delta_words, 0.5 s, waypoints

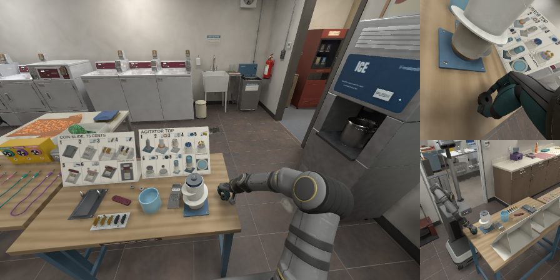R 70 684 487, 0 100 0, -70 0 72, 15, tips 13 19 104, 13 58 105, 5 36 55. Base. Camera 718, 0 56 83, 100 0 0

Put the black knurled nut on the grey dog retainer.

R left 26 up 124 near 4 ccw 5 close 15t501511498i501489497m500501498 B500500500
